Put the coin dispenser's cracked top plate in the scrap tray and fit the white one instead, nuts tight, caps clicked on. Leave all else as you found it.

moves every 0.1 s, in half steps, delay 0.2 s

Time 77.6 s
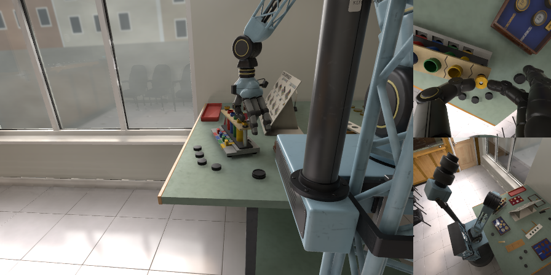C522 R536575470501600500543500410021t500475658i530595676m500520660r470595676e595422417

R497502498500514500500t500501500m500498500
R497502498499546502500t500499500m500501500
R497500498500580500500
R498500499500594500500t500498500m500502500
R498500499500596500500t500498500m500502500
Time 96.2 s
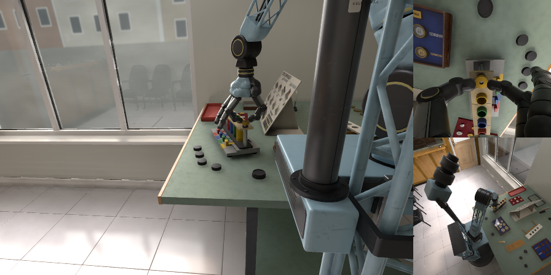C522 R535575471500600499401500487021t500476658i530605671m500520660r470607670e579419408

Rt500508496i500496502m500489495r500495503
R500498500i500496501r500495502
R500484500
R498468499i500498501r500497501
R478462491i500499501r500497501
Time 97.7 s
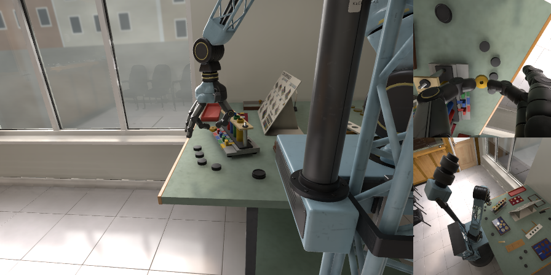C522 R498579458501600500401501483020t500476658i530595676m500520661r470595676e559426412

R477562492
R492550497
R501534498
R503516499
R503504499
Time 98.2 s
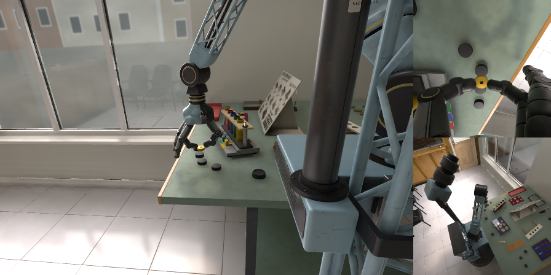C522 R489596455500600500402500482020t500476658i530595676m500520661r470595676e549434419

hold
hold
R501510498
R501522498
R501528498
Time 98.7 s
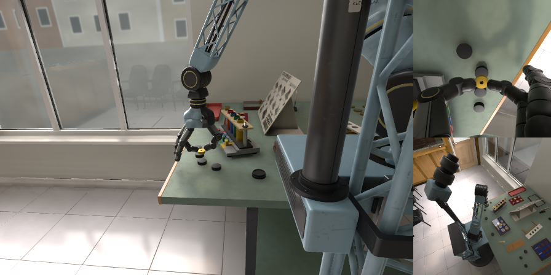C522 R490597455500600500402499482020t500476658i530595676m500520661r470595676e548435419

R501526498
R500518500
R500512500
R502506501
hold
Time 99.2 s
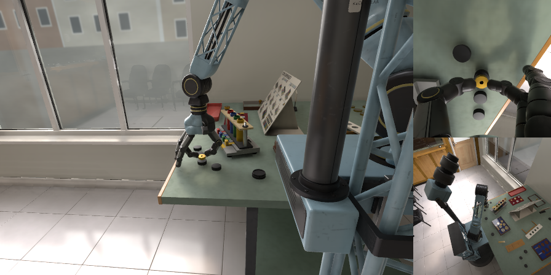C522 R490604455500600500402500482020t500476658i530595676m500520661r470595676e545438422

R500500500
hold
Rt500505498m500491496
R502498501500498500500t500502499m500497499
R502500501500496500500t500499500m500501500
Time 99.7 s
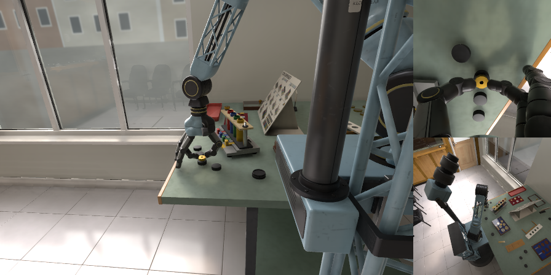C522 R490604455500600500402500482020t500476658i530595676m500520661r470595676e545438422

R500500500
R499496497500498500500t500498500m500502500
R501478498
R504458500t500496500m500504500
R511440505i500515492m500505500r500514493
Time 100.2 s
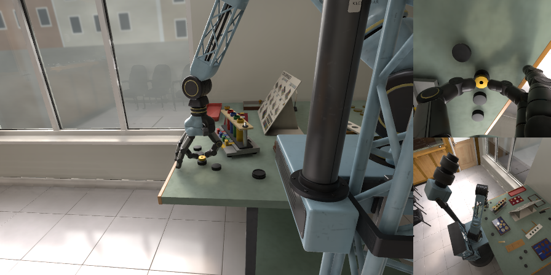C522 R490602455500600500402500480023t500475658i530595676m500522661r470595676e546437421

R521426508i500519489m500504499r500517491e542460467
R538416515t500499500i500519489m500502499r500517490
R555414518i500516489r500516489
R570422523i500511491r500513490
R579432529i500507494r500509493
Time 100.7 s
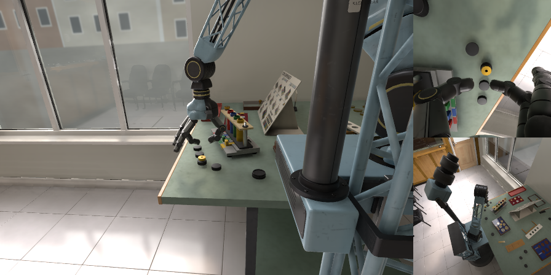C522 R496585457499600500402499480031t500472658i530615665m500526660r470612667e560426412

R587442531498502499500i500504496r500505496
R594450531t500501500
R597462533499502497500
R596476532499502497500
R580498527
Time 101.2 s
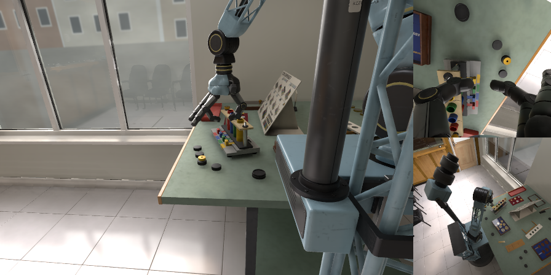C522 R519568465499600500402499480031t500472658i530624657m500526660r470625657e577417403

R559514519
R531524510
R510526504
R501516498
hold
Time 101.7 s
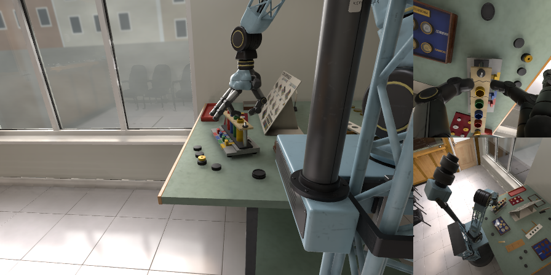C522 R535570471500600499402500481030t500472658i530624657m500526660r470624657e582417405

hold
R502500501
hold
hold
R498512499t500503500m500496500
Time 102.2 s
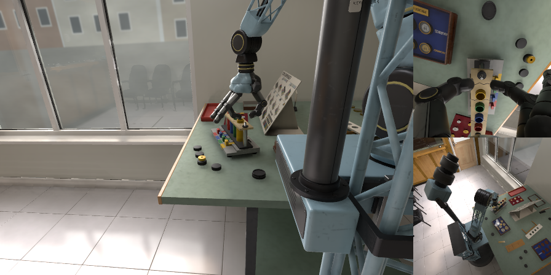C522 R535571471500600500402500481030t500472658i530624657m500526660r470624657e581417406

R498524499t500501499i500500501m500498499
R500530500t500503499i500496504m500495498r500498502
R500530500t500502500i500501500m500498500r500500499
R500524500t500501500i500499500m500498500r500500499
R500516500i500502498m500500501r500502498
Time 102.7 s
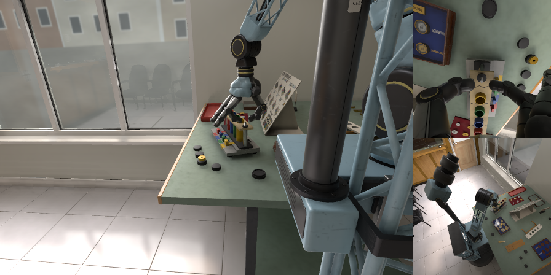C522 R535576470500600499402500481024t500474657i530623659m500522659r470623658e580420410

R500506500i500501499m500499500
Rt500501500m500500501r500503497
Ri500505496r500505496
R500500500
Rt500501500i500502498m500498500r500504496
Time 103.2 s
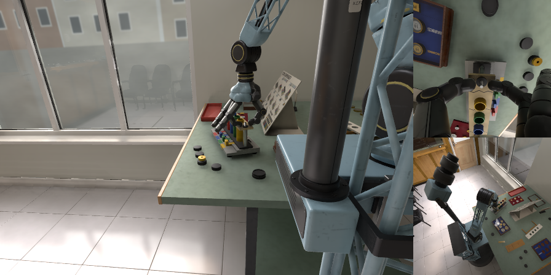C522 R535579471500600500402500481023t500476658i530623659m500522660r470620661e579420411

R500502500t500505500m500495500
Rm500495500
Rm500495500
R500500500t500501500m500495500
Rt500500499i500499501m500497498
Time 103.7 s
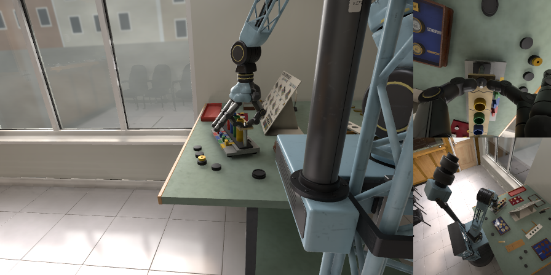C522 R535579471500600500402500481015t500479658i530625657m500518661r470620661e579421412

Rt500502498i500495504m500495497r500502498
Rt500504497i500493506m500493495r500497502
Rt500505497i500493506m500493496r500494505
Rt500506497i500492506m500492496r500494504
Ri500492506r500496503
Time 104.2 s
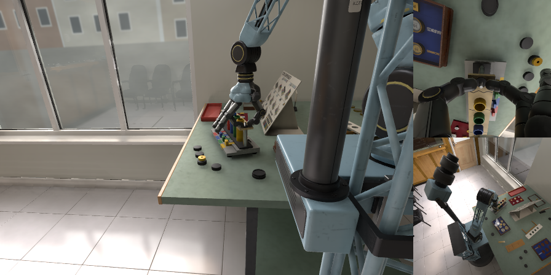C522 R535579471500600500402500481015t500478658i530619662m500517660r470614666e579421412

R500494500i500492506r500497502
R500490500i500492505r500495503
R502486501i500492505r500497502
R502482501i500493504r500497502
R500478500i500493504r500496502
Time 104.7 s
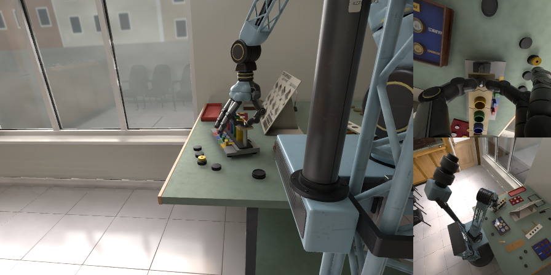C522 R535578471500600500402500481015t500478658i530606671m500517660r470607671e580420410

R498472499r500498501
R494468494i500496502r500498501
R489466488i500497501r500497501
R473472476499502502500
R454482464i500497501r500497502
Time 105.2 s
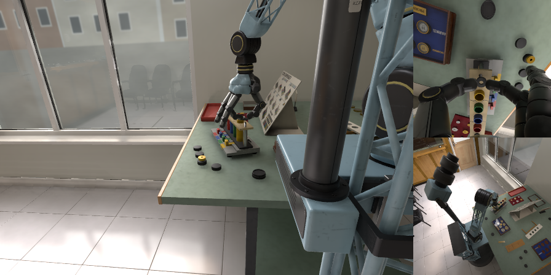C522 R533570469500600500402500481015t500478658i530599675m500517660r470603673e581417405

R439498450499500502500i500497501r500495502
R430514442
R431528440498500503500r500498501
R435540442r500498501e461510506
R442554446500500504500
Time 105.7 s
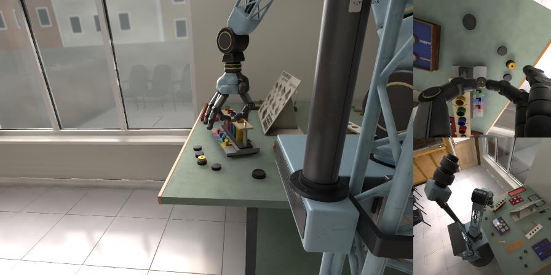C522 R517571456498600499402498482015t500478658i530595676m500517660r470597676e576417402

R447564452
R459572464
R469576474
R483570482
R492556490
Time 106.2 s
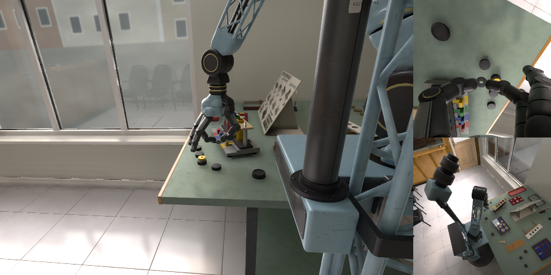C522 R505589445497600499402497482015t500478658i530595676m500517660r470595676e561424409

R499540497
R500528500
R500514500
hold
hold
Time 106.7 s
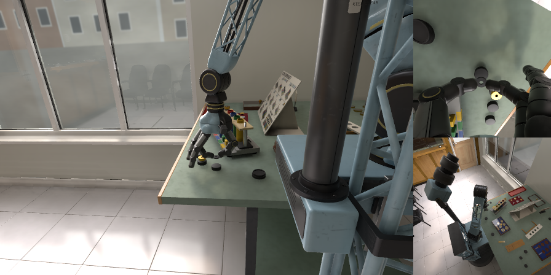C522 R503599443497600499402496482015t500478658i530595676m500517660r470595676e555429414

hold
hold
R500512500
R500524500
R500530500
R500528500
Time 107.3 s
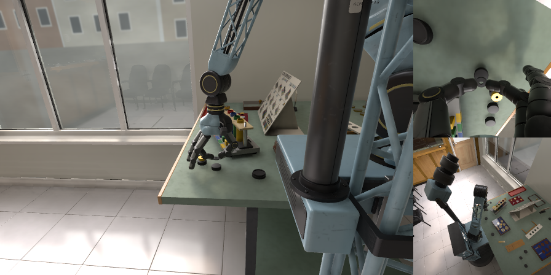C522 R503603443496600499402496482015t500478658i530595676m500517660r470595676e553430416

R498522499
R498514499
hold
hold
R500500500
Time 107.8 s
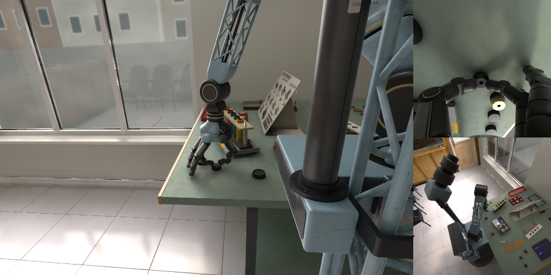C522 R503607443496600499402496482015t500478658i530595676m500517660r470595676e550433418

hold
Rt500504498m500494498
Rt500501499m500498499
R502500501499502502500t500499500m500501500
R502500501499504502500
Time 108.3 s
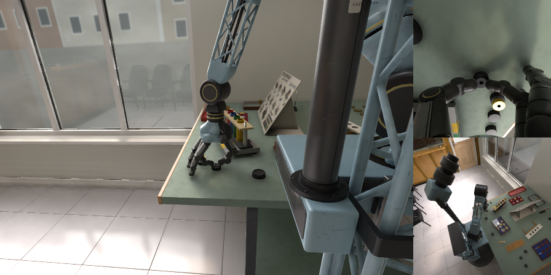C522 R503607443496600499402496482015t500479658i530595676m500517661r470595676e550433418

R500496500500504500500t500498500
R498478499t500497500i500511494m500504500r500511494
R501458503500504500500t500494500i500517491m500508500r500517491
R504438512500514500500i500517490r500520487
R505426522500526500500t500497500i500515490r500515489
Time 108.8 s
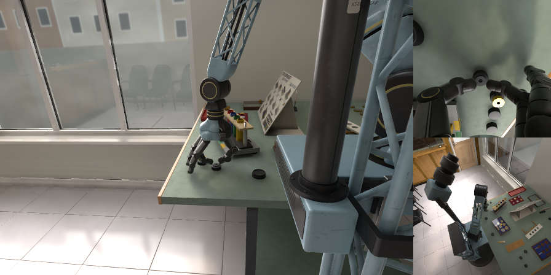C522 R503602444496600499401496486022t500475658i530604671m500521660r470605672e553431416

R508426536500542500500i500513490r500512490
R512432548498556499500i500510492r500509493
R513442551498562499500i500507495
R511452550499562497500r500503498
R511458550501562498500
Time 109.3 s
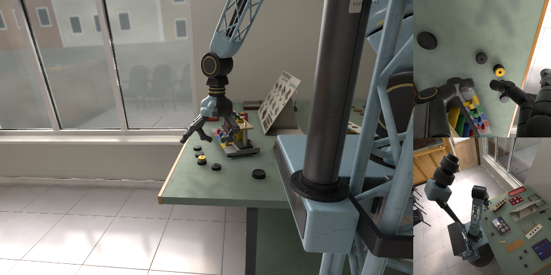C522 R505584454496600500404496528030t500472658i530623658m500525660r470624658e561422406

R513464551500562500500
R512468552500562500500
R512470552498560499500e485500493
R511472550499560497500e483502494
R511474550501560498500e487504499
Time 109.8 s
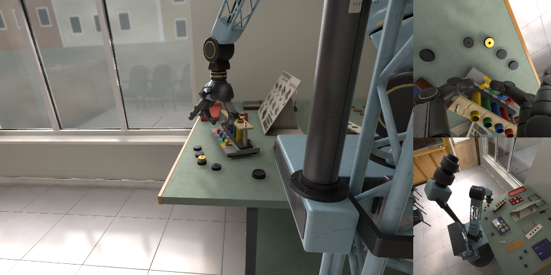C522 R509573469497600502441497581030t500472658i530625657m500525661r470625657e560421403

R512476552500562500500
R512480552500562500500
R512484552501560498500
R513484554500560500500
R513484554500560500500
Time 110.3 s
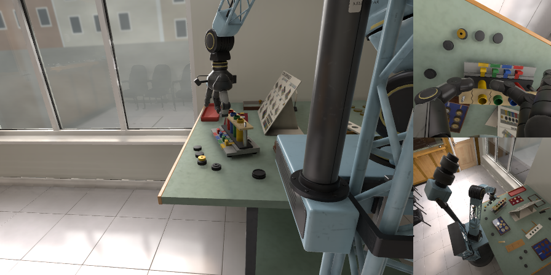C522 R512567484500600502496498600030t500472658i530625657m500525661r470625657e556423404

R512486552500562500500
R508486550500562500500
R510484551500560500500
R513486554500560500500
R512486552500562500500
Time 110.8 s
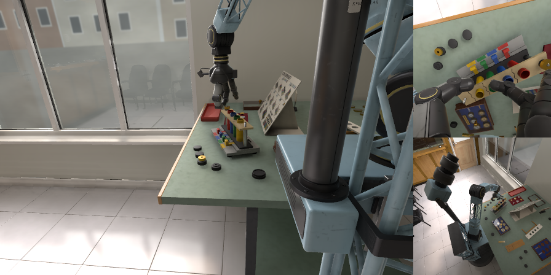C522 R515563496500600502547498588030t500472658i530625657m500525661r470625657e552427409

R510490551500562500500
R512492552500560500500
R512494552500560500500
R511492554503560499500e470528521
R511494554503560499500e469530523
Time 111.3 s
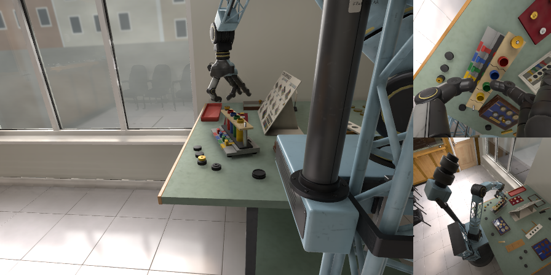C522 R518561511501600500589499546030t500472658i530625657m500525661r470625657e546433415

R511498554502562501500e474532526
R513502554500562500500
R515504552500560500500
R513506551502560501500
R511510550502560501500
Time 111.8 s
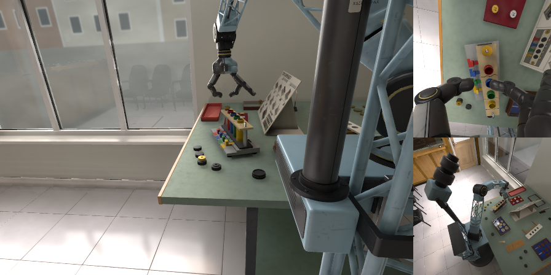C522 R521560526501600500599498489030t500472658i530625657m500525661r470625657e538443422

R512522545502556501500
R510536537502546501500
R507536523502528501500
R503528507
R501516498
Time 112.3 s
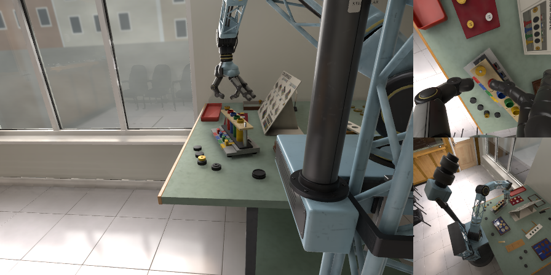C522 R523567536501600500584499446030t500472658i530625657m500525661r470625657e534453430

hold
hold
hold
R500510500
R499520502
R501526503
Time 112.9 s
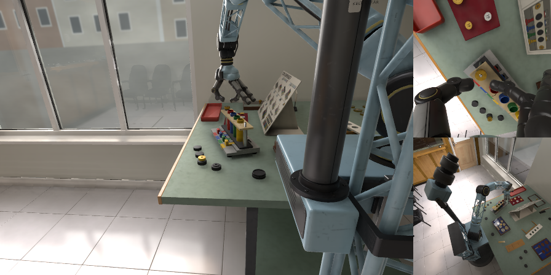C522 R523569536501600500584500446030t500472658i530625657m500525661r470625657e533454431

R502526501
R503522499
R500514500500500500500
R500506500
R500502500
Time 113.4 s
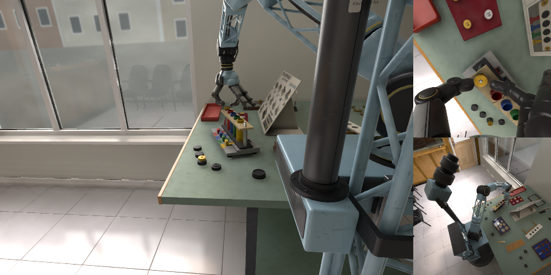C522 R523576537501600500584499446030t500472658i530625657m500525661r470625657e533456433

hold
hold
Rt500504500m500496500
R500500500500498500500t500505500m500494500
R500500500500496500500t500505500
R500502500500496500500t500499500m500494500
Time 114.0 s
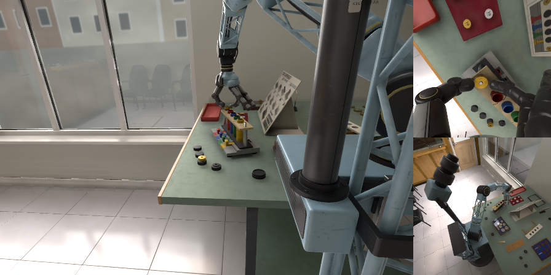C522 R523576537501600500584500446024t500474658i530625657m500522661r470625657e533456433

Rt500500499m500496498
R501502498500498500500t500502498i500497502m500495497r500498502
R500502500500496500500t500504498i500496503m500495497r500497503
R500500500500490500500t500504499i500495504r500496503
R500500500500460500500i500495504
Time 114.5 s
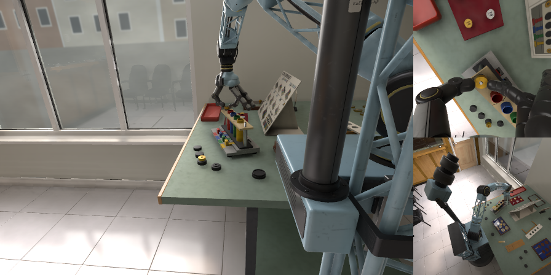C522 R523577537501600500586500449021t500475658i530622659m500520660r470623658e533456433

R500500500500426500500r500498502
R501500503500410500500i500497503r500496503
R501500503500408500500
R501500503500408500500
R499500502500408500500i500501499r500499501e529492511
